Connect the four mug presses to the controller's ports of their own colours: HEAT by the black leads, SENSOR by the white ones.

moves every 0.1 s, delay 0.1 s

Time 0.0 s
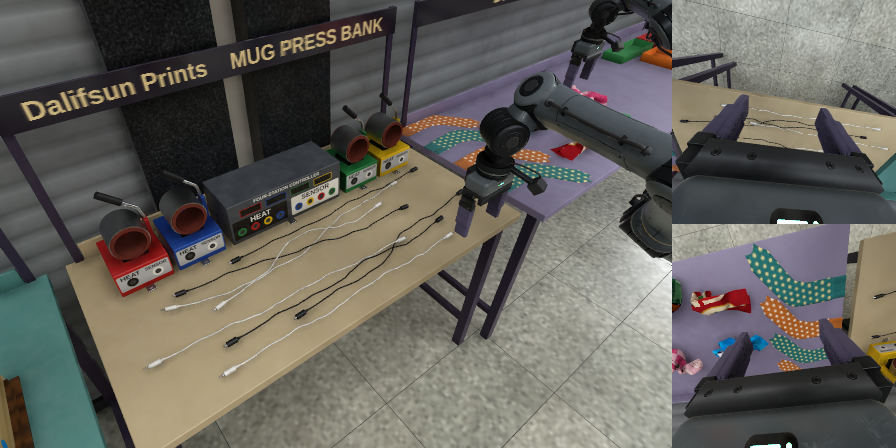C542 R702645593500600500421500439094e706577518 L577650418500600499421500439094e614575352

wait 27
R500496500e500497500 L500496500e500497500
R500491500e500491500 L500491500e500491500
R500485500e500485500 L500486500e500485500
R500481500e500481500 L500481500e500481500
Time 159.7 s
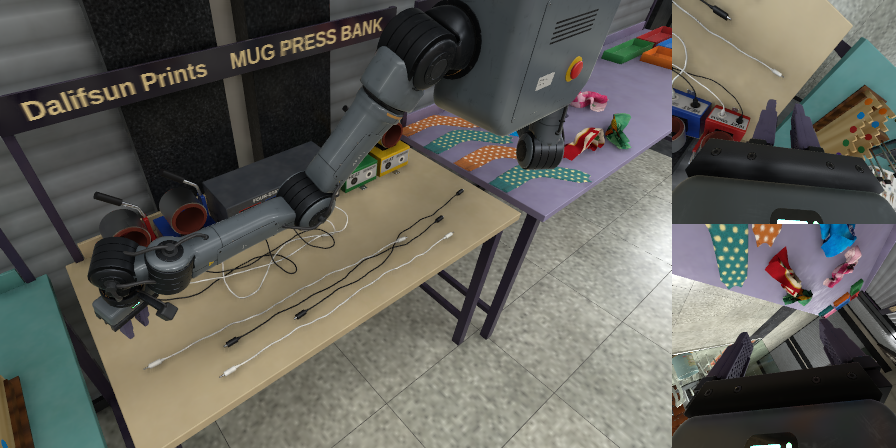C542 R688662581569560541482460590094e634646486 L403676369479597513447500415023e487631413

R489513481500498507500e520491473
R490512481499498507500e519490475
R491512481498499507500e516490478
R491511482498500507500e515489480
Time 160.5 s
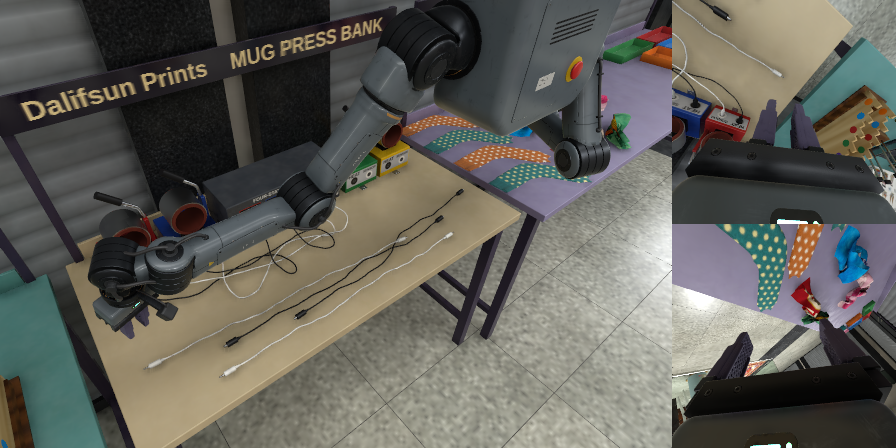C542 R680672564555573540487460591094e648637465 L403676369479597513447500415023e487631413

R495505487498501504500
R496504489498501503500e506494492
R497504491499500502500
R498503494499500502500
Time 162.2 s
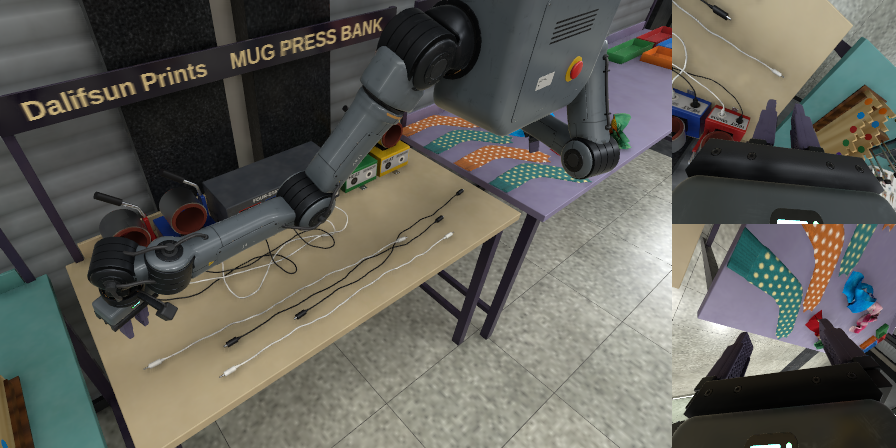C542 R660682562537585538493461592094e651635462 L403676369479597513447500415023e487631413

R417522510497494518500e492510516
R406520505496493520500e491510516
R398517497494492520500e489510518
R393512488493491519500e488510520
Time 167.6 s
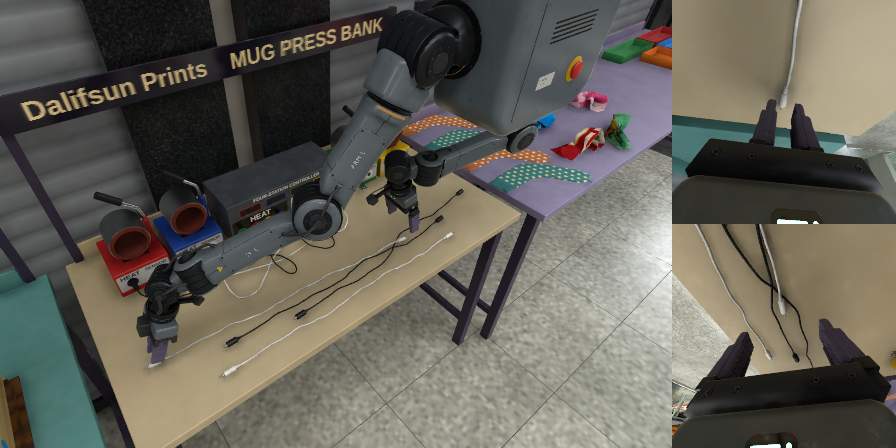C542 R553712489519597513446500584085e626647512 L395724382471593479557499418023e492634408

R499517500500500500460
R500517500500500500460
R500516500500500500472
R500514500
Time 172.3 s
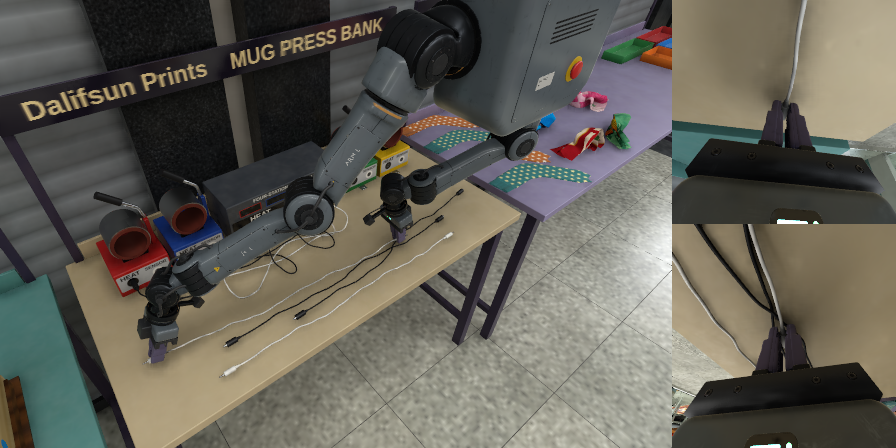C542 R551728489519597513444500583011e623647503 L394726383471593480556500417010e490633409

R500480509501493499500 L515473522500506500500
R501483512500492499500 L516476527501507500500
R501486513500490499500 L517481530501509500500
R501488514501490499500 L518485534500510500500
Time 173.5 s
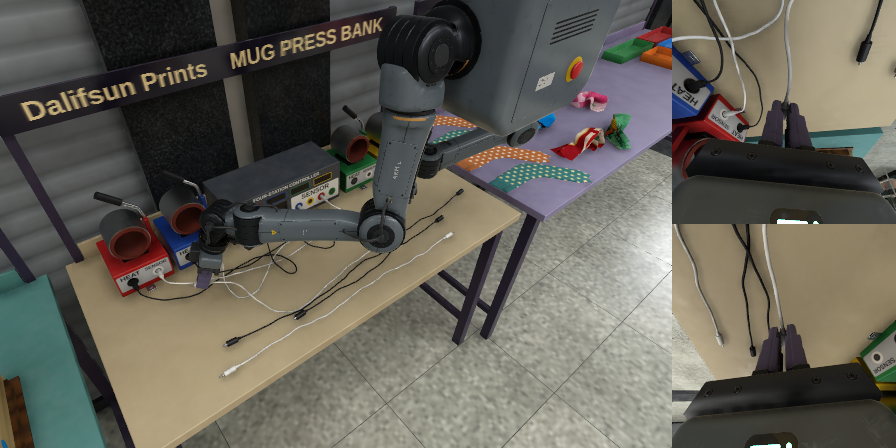C542 R552714506514596522415500553011e629646520 L418705424465593493518499402010e527646412

R501498514501490500500 L524496533500511500500
R500498514501490500500 L524497532500511500500
R500499514500489499500 L525499531500510500500
R500500515500489499500 L527499531500510500500
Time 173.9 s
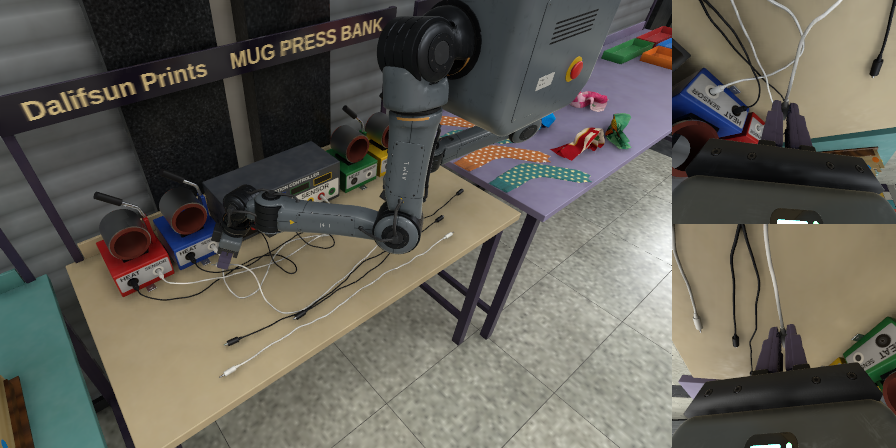C542 R553713512511596525409499541011e632645524 L427704437464593498503500400010e535646412

R499499514501490500500 L527498530500510500500
R499499513501490500500 L527498530500510499500
R499501513501489500500 L526499530500510499500
R499501514500489500500 L526500529501510500500
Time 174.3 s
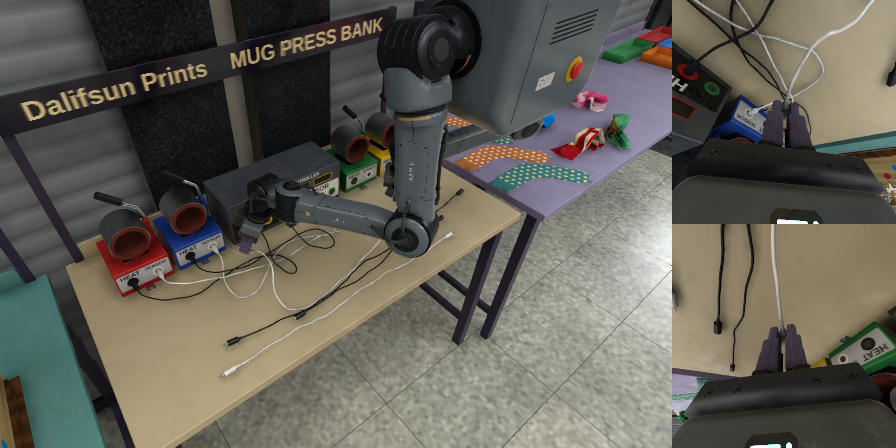C542 R552712519507596528403500523011e634644526 L440703452465593504486499401010e541645408

R498500514500490500500 L527501528501510500500
R499501513501490500500 L528502528500510500500
R499501513501490501500 L527501528500510500500
R497501514500489501500 L529501529500510500500
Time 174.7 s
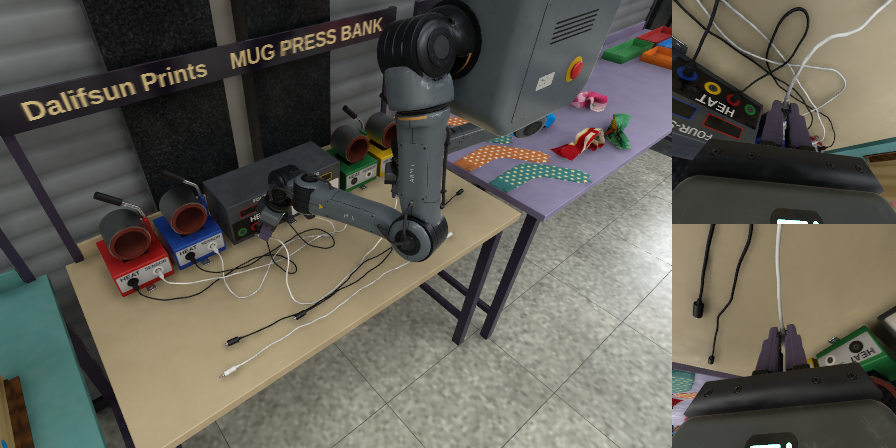C542 R552713525502596529400500507011e637644528 L453703465466593510471500404010e543644403

R497502514500489500500 L530500530500510500500
R497503513500490500500 L529501529500510500500
R497503513500490500500 L529501528501510499500
R498503513500490500500 L530502528501510499500e486499496
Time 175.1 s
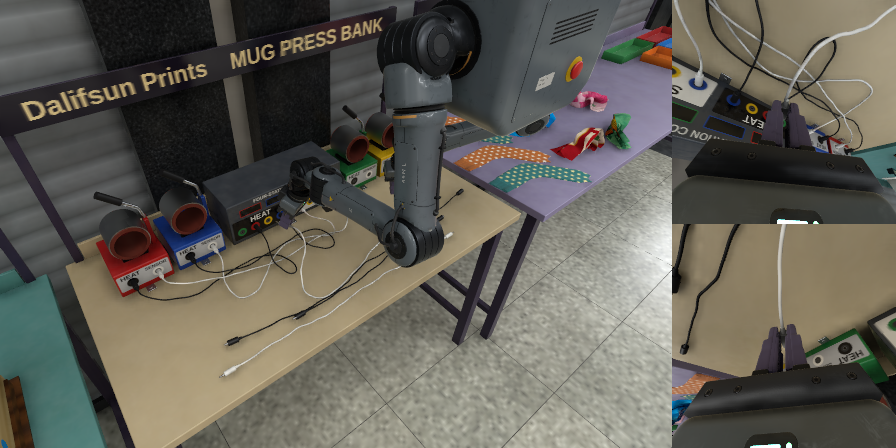C542 R551714531497595529400499491011e640643529 L466704478467593515456499410010e538642398

R498504513500490500500 L530504528500510500500
R497504513500489500500 L528504526500509500500
R497504514500489500500 L529504528500509500500
R497505514500490500500e500497506 L530506529500509500500
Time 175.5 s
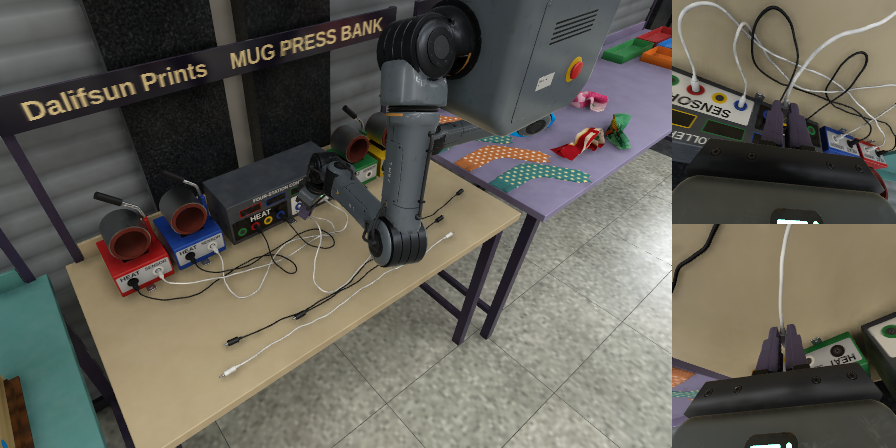C542 R549715537492595529403500474011e641643530 L479705490470593520444500417010e530642396

R495505512500490500500 L528506529500509500500
R495504513500490500500 L528506531500509499500
R496505512500490500500 L528508530500509499500
R496505513500489500500 L527510530500508500500
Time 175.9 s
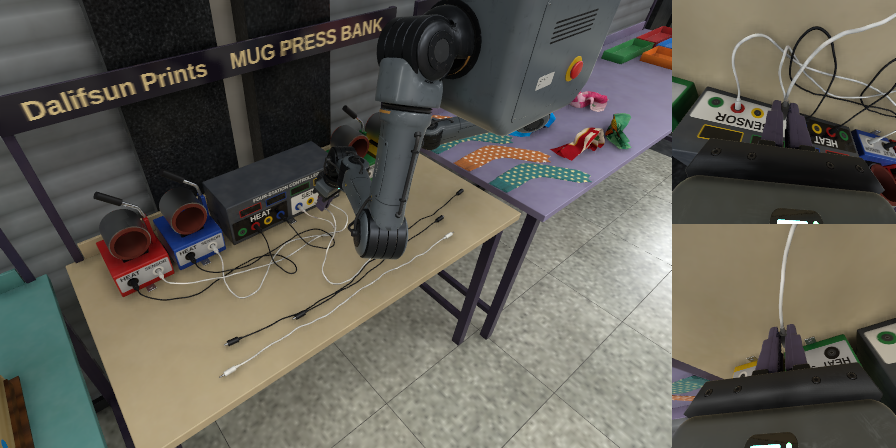C542 R547718543488595527409500460011e641642532 L491708504473593524433499426010e523643403

R495505514500489501500 L524512530500507500500
R494505515500490501500 L522516529501506500500
R494506516500490500500 L521519528501505500500
R491506516500493500500 L517520529500505500500
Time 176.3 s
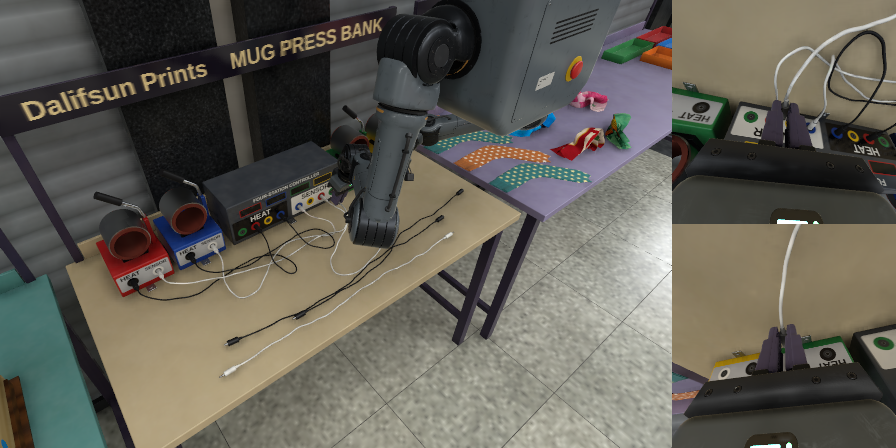C542 R545720550483595525416499445011e640641535 L502713517476593527425500434010e521645414

R488506517500496500500 L510519530500504499500
R488505517 L499514528500502499500
R490503514 L489509522
R492502509 L489504516
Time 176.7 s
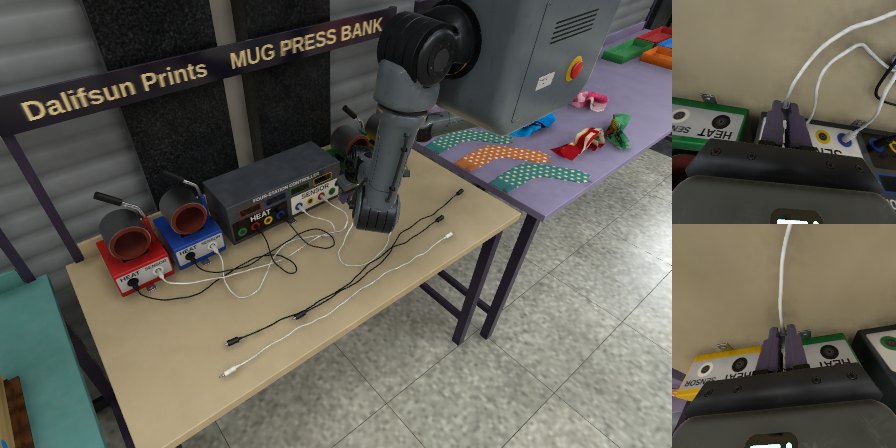C542 R541723557481595524421500439011e635641537 L507722530478594528421500438010e523647427

R495501506 L493500509
R499500504 L497500504
hold
hold
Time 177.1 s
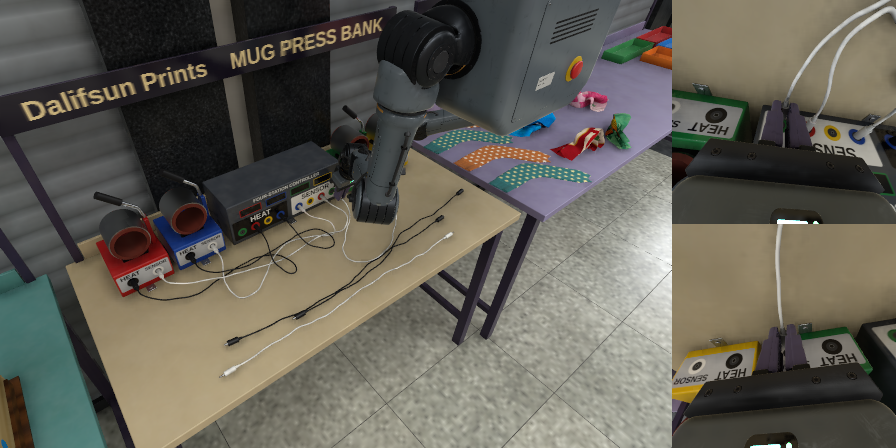C542 R538723560481595524421500439011e632640537 L503723535478594528421500438010e523647432

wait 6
L499499500
L498499501500501500500
L498500502
L498500502
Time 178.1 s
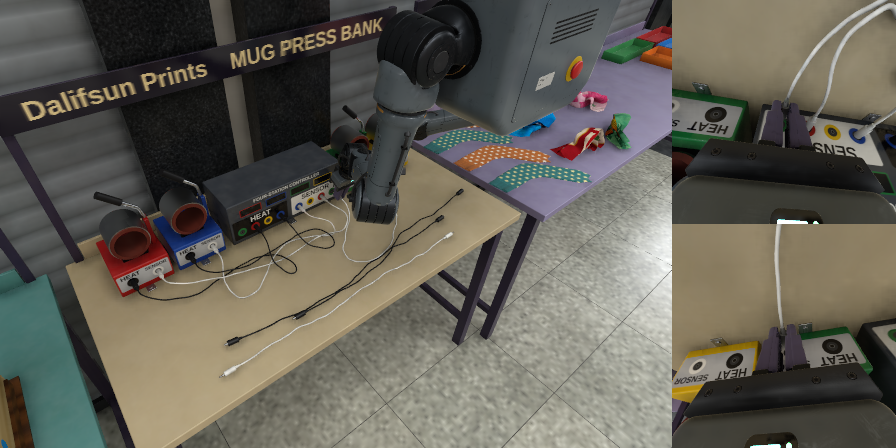C542 R539723560481595524421500439011e632640537 L503722535478594528421500439010e523647433

L498500503
L498500503
L497499504
L497499504
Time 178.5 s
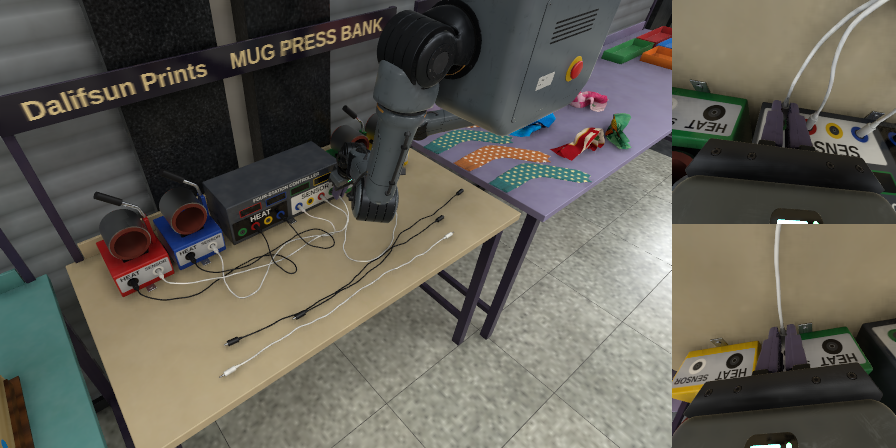C542 R539723560481595524421500439011e632640537 L502723536478594528421500439010e523647434

hold
L498499502
hold
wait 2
L498499503
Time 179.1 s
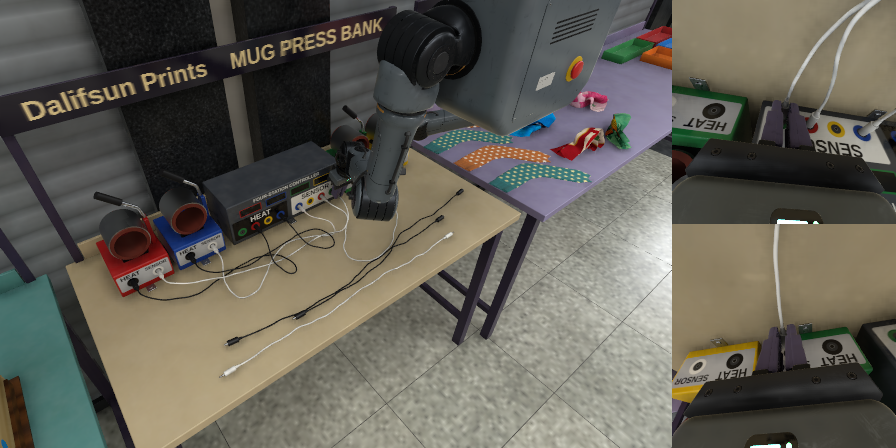C542 R539723560481595524421500439011e632640537 L501722537479594528421500439010e523647435

L497499504
L496499505
L495498505
L495498504
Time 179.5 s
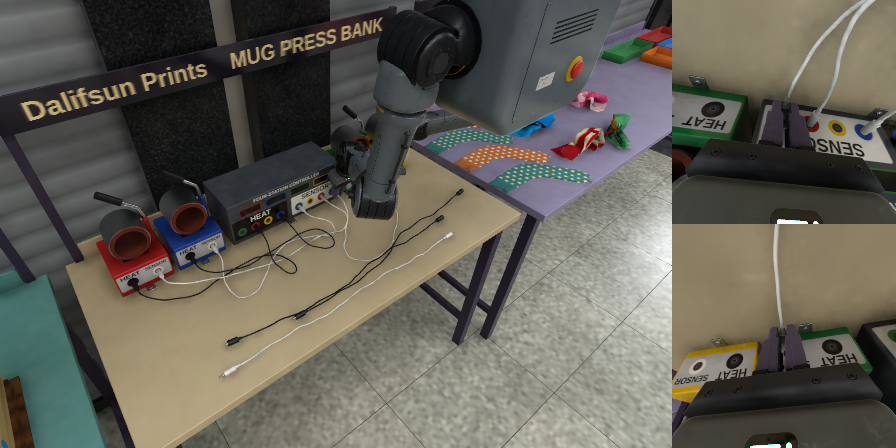C542 R539723560481595524421500439011e632640537 L501722538479594527421500439010e523646436

L494498505
L494498506
L493498507
L492497508
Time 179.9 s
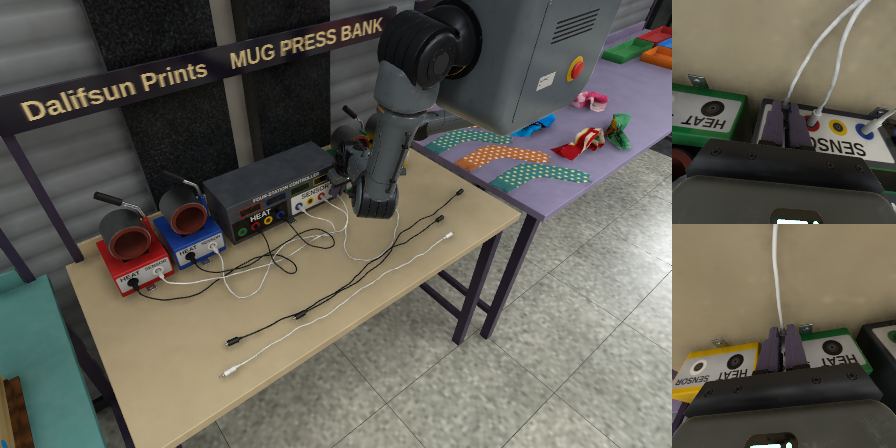C542 R539724560481595523421500439011e632640537 L500722538479594527421500439010e523646437

L492497509
L493496508
L492495509
hold
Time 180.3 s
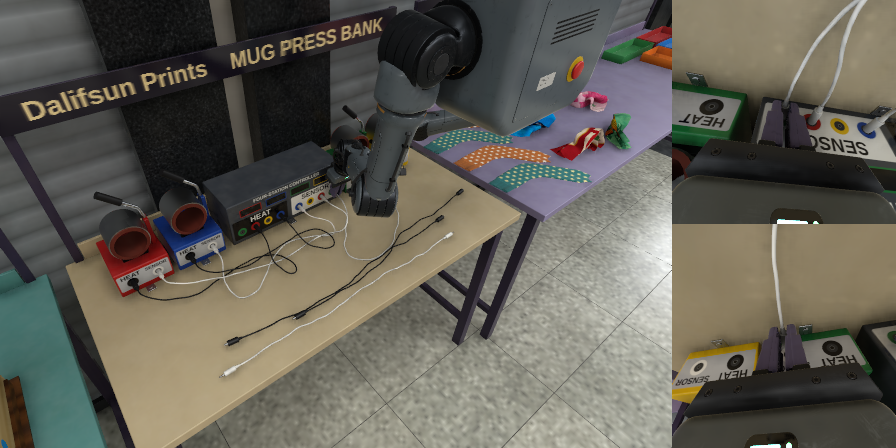C542 R539724560481595523421500439011e632640537 L500722539480594526421500439010e523646438

hold
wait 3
L494497507
L496498504
L498499502
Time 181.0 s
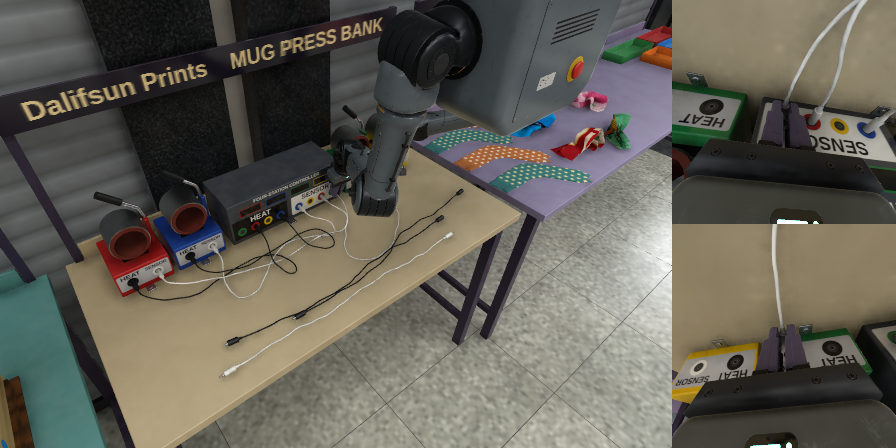C542 R539724560481595523421500439011e632640537 L500722539479594526421500439010e523646438

L500500500
L501501499
R499500500 L502501497
L503501497
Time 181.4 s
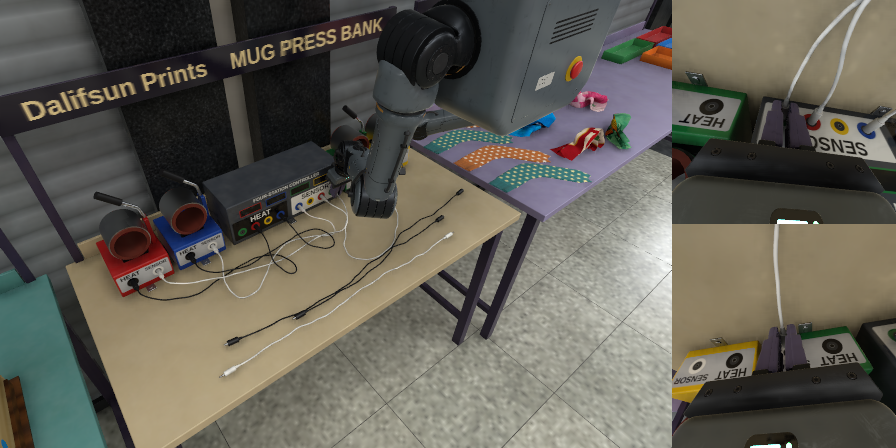C542 R538723560481595524421500439011e632640537 L500723539478593528421500439010e523646437

hold
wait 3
L502501498499500500515
L501500499
L501500500
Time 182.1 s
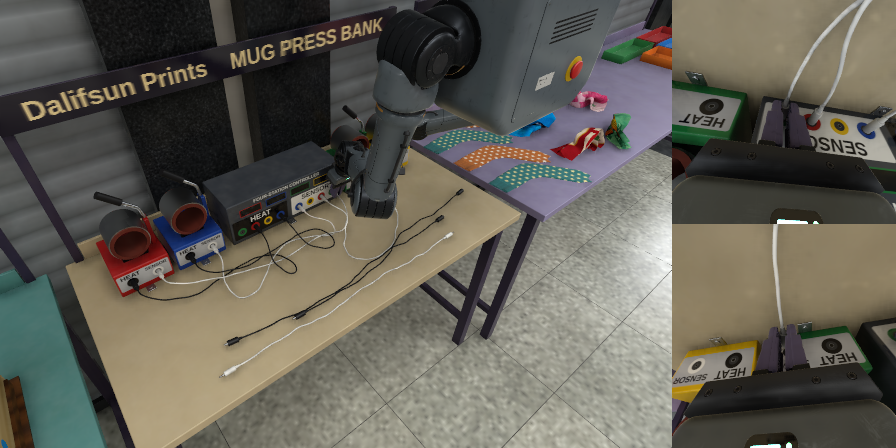C542 R538723560481595524421500439011e632640537 L500723539478593529421500439010e523646436

hold
hold
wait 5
L501500499
hold
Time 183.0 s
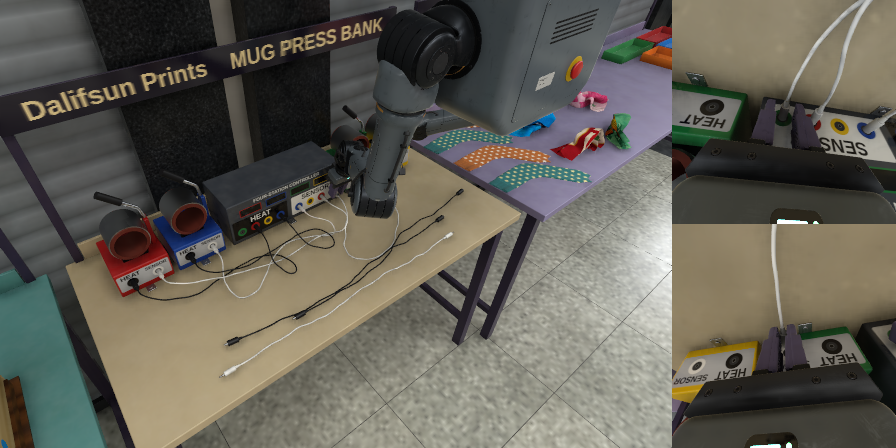C542 R538723560481595524421500439011e632640537 L500723539478593528421500439025e523646437

hold
hold
R500500501
R499500502
hold
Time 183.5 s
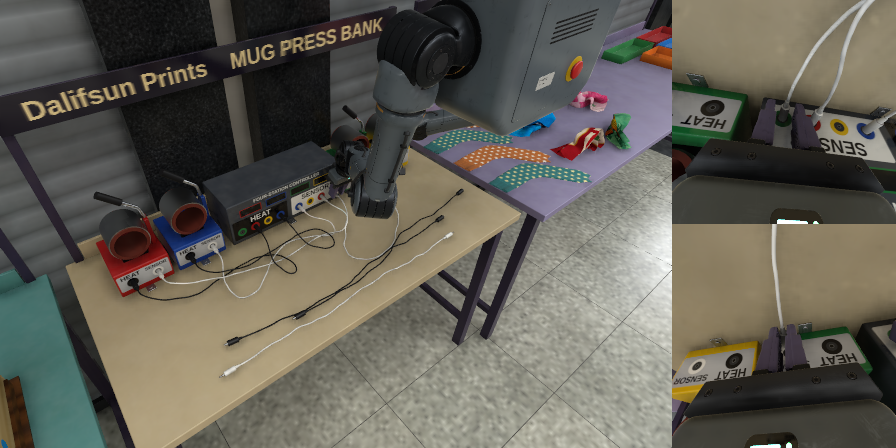C542 R538723560481595524421500439011e632640537 L500723539478593528421500439025e523646437

R498500502
R498500503
R498500503
R497500504
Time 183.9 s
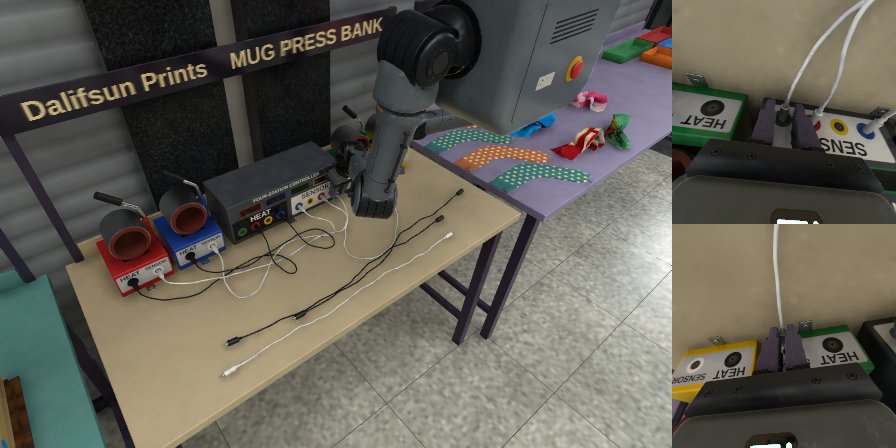C542 R538723561481595524421500439011e631640538 L500723539478593528421499439025e523646437

R496500504
hold
R499500502
R499500502500500500500
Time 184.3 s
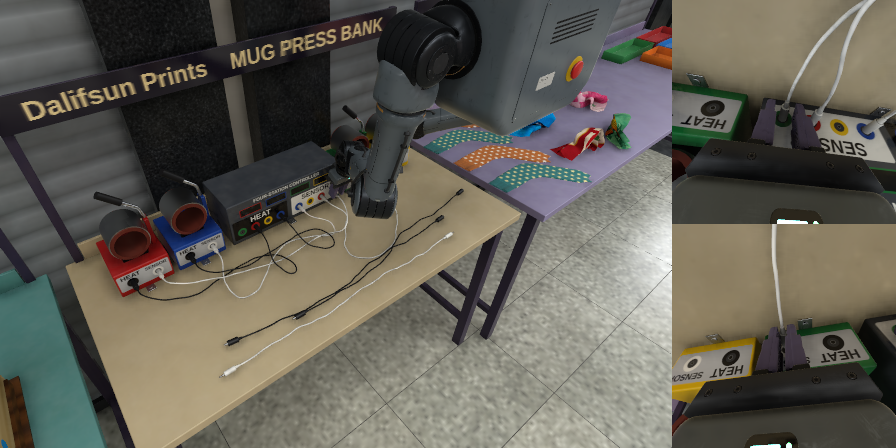C542 R537723562482595523421500439011e629640538 L500723539478593528421500439025e523646437

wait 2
R498500503
R497499504
R496499505 L499500501
R496498505
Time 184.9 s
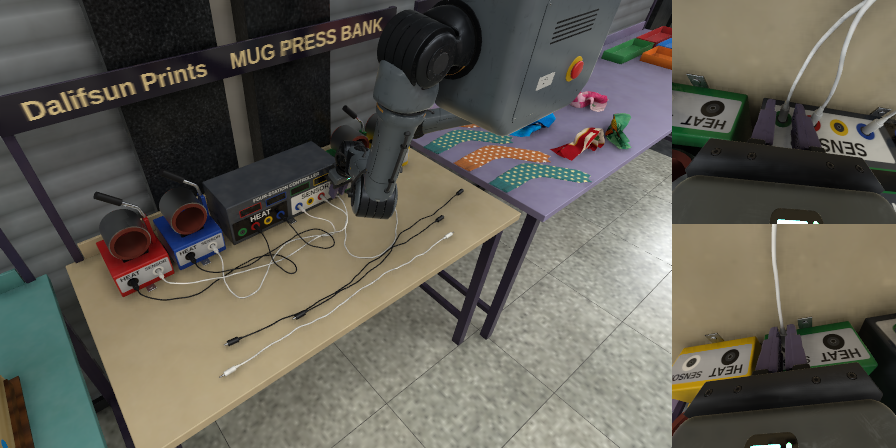C542 R536723563482596523421500439011e629640538 L500723539478593528421499439025e523646437

R496498505
R496498506
R495498507
R494498508
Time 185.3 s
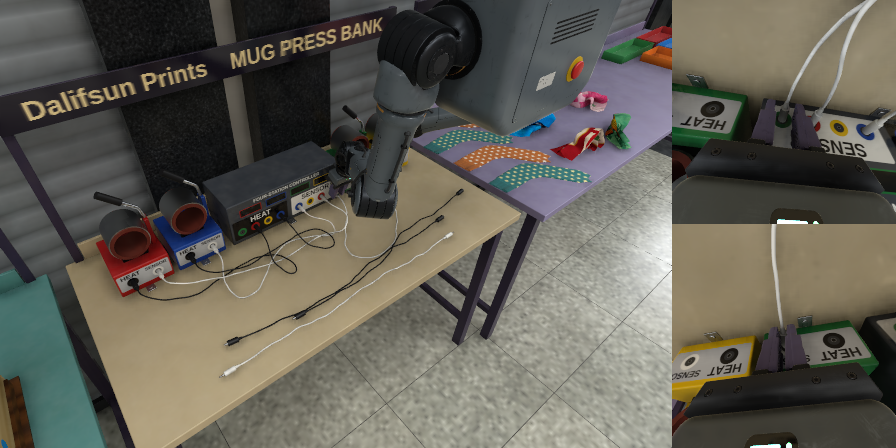C542 R536723563482596523421500439011e628640538 L501723539478593528421500439025e523646437

R494497509
R493497510
R493496510
R493496510
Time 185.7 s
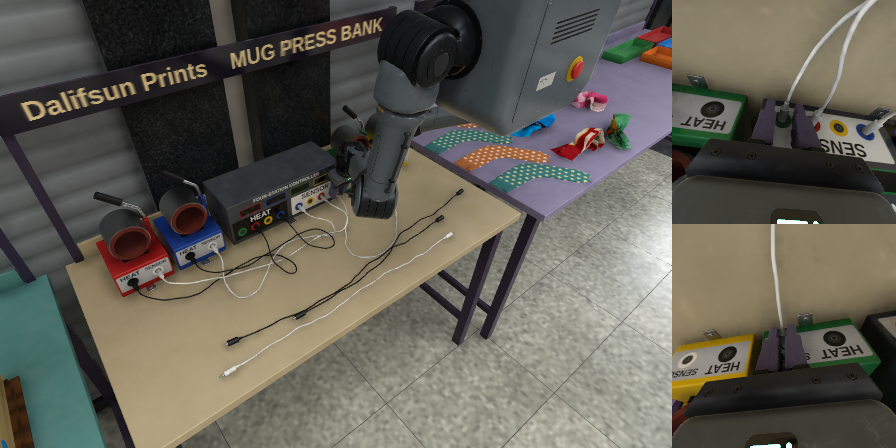C542 R535723564483596522421500439011e626640538 L501723538478594528421500439025e523646437

hold
hold
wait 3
R495497508
R497498505
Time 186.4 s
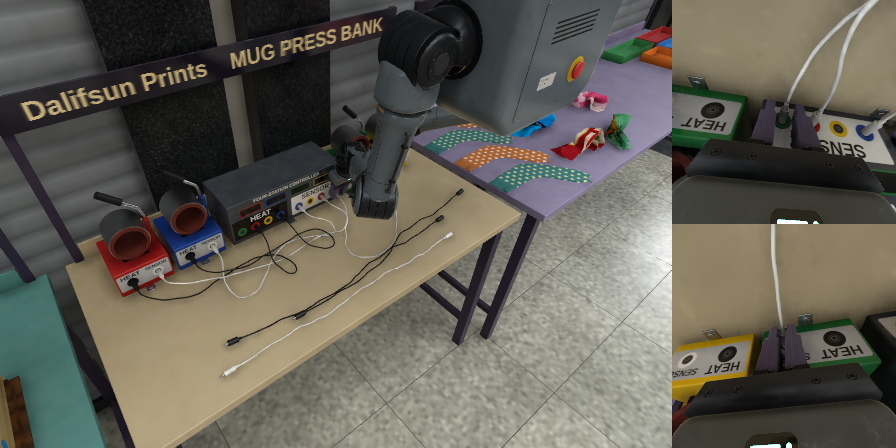C542 R535723564483596522421500439011e626640538 L501723538478594528421500439025e523646437

R498499503
R500500501
R501501499
R502502498
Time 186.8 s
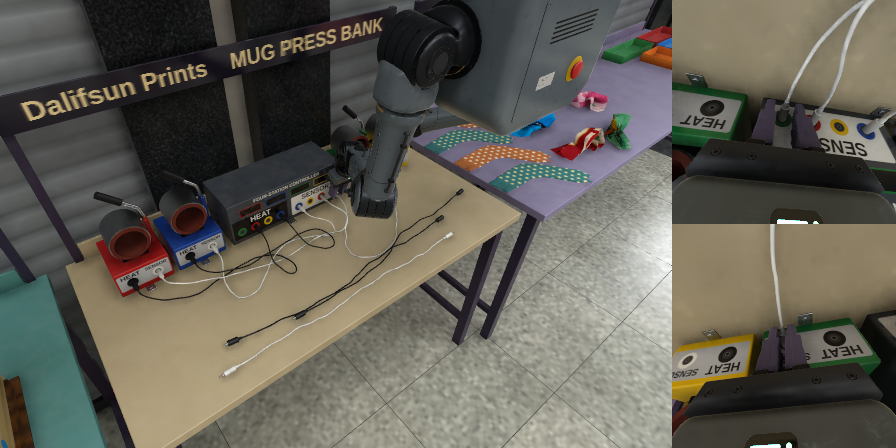C542 R535723564482596523421500439011e627640538 L500723539478593528421500439025e523646437

hold
hold
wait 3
R501501499500500499514
hold
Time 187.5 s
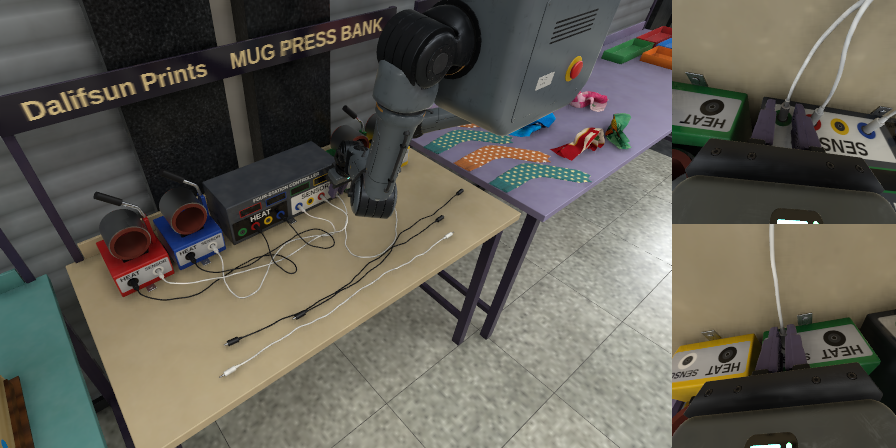C542 R535724564481595524421499439011e628640538 L500723539478593528421500439025e523646437

R500500500
hold
hold
R500500500
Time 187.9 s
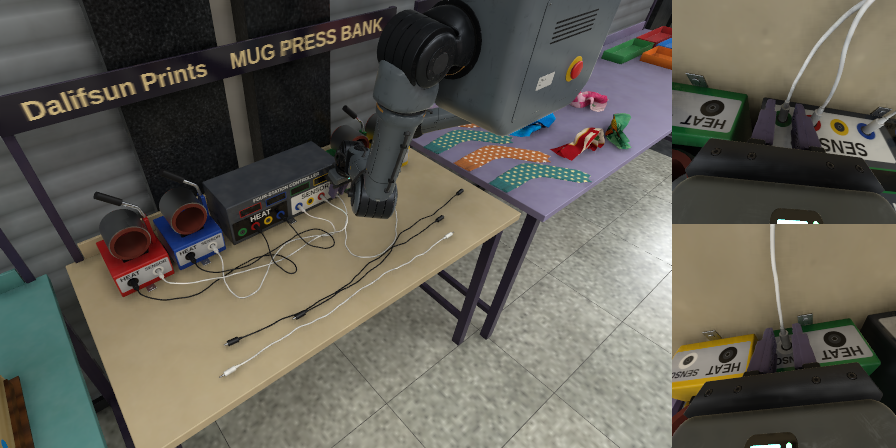C542 R535724564482595524421500439025e628640538 L500723539478593528421500439025e523646437

hold
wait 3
R501496498 L501494498
R503491496 L501487495
R506486493500502500500 L501480489500499500500
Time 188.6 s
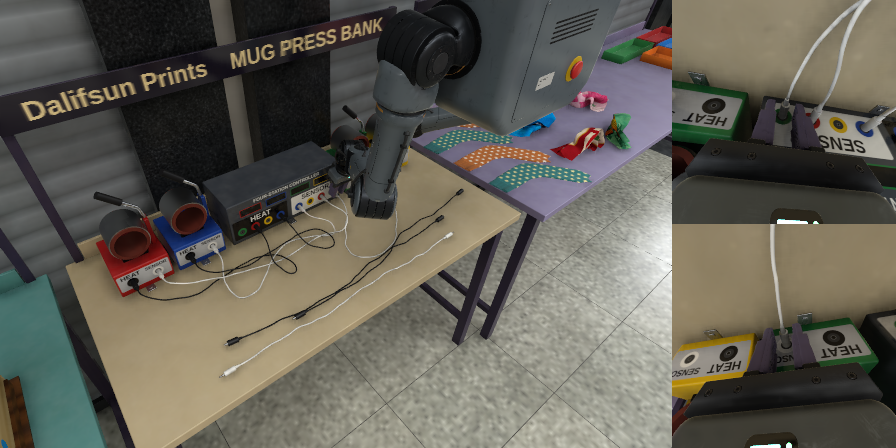C542 R536722564482595524421500439025e628640538 L500721539478593528421500439025e523646436

R510482491500504500500e513502496 L500475482500497500500
R514480488499506500500 L497475473500494500500
R517481486499509499500 L493477465500492500500
R518486483499511499500 L489484460500490500500
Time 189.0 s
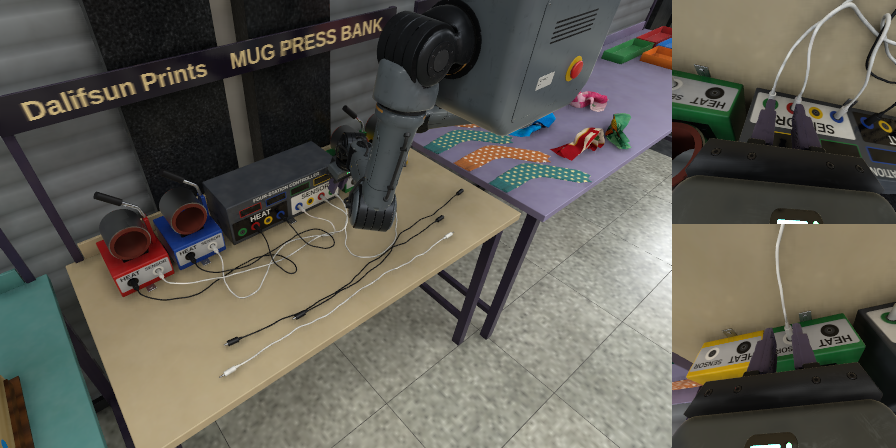C542 R541714559483596524416500445025e634641535 L500710529476593527425500434025e521647426

R517490483500512500500 L485490458500488500500
R517493485500513500500 L482494459500488500500
R517495486499513499500 L480497459500488500500
R516497487499513499500 L480499458499487500500
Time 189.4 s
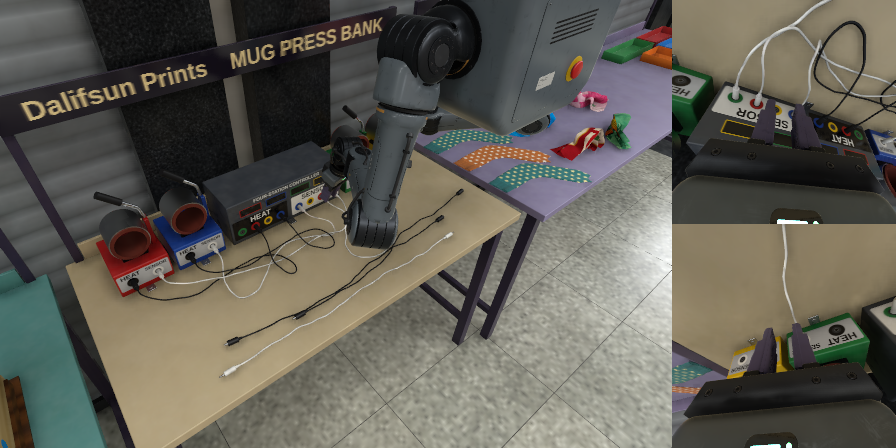C542 R549710552489596526407500462025e641643530 L493706511472593523437500422025e520645411

R516498488500513500500 L481499459499487500500
R517499489500512500500 L481499461500488500500
R517500488499512499500 L481500460500488500500
R516500486499513499500 L480501459500488500500
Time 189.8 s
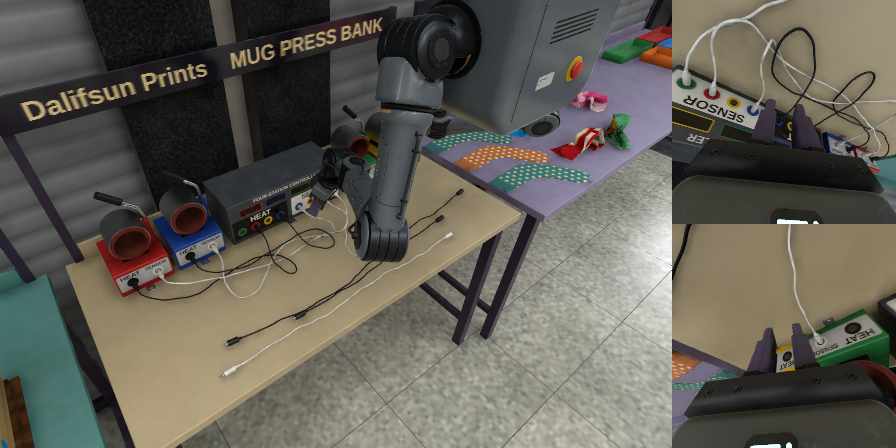C542 R556709547494596527402500481025e647643527 L484705492469594517454500411025e524642398

R515500487500513500500 L478502460500488501500
R515501488500512500500 L479502461500487501500
R515501488500512500500 L479501460499487500500
R514500488500512500500 L479501460499488500500
